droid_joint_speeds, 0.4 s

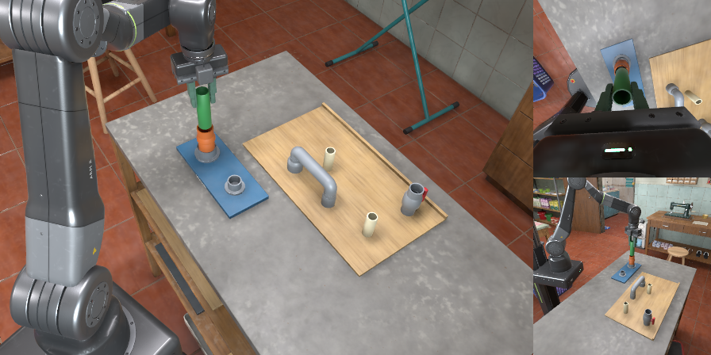R joints -25 33 77 0 70 -35, 555 157 197, 0 0 -100, 87 -50 0, 31. Torso joints 447. Base. Camera -35 -462 958, 51 37 -77, 62 -79 3

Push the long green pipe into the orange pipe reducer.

[0.00, 0.03, 0.03, 0.00, -0.06, 0.00, 1.00, 0.000, 0.000, 0.000, 0.000]
